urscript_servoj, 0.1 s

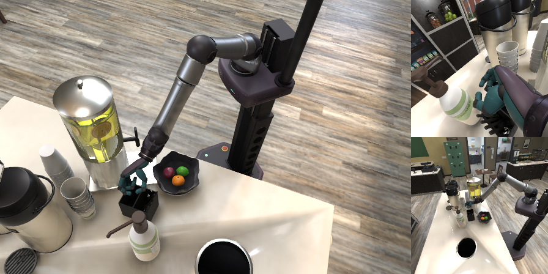R joints -24 63 -1 80 -21 -27 84, 697 353 243, 20 81 -56, 97 -26 -2, 5, tips 17 32 106, 18 61 108, 6 43 74, -10 40 66, -21 39 60. Torso joints 956. Camera 735 869 1282, -30 -51 -81, -90 43 7
servoj([-0.4165, 1.1020, -0.0189, 1.3923, -0.3636, -0.4735, 1.4672])
rq_move(241)
set_thumb([0.017, 0.032, 0.106])
set_index([0.018, 0.061, 0.108])
set_middle([0.006, 0.043, 0.074])
set_ring([-0.010, 0.040, 0.066])
set_little([-0.021, 0.039, 0.060])
set_torso([0.956])

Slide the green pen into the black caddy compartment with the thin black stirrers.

servoj([-0.4189, 1.0948, -0.0201, 1.4022, -0.3598, -0.4759, 1.4652])
rq_move(235)
set_thumb([0.017, 0.029, 0.106])
set_index([0.017, 0.064, 0.108])
set_middle([0.006, 0.044, 0.073])
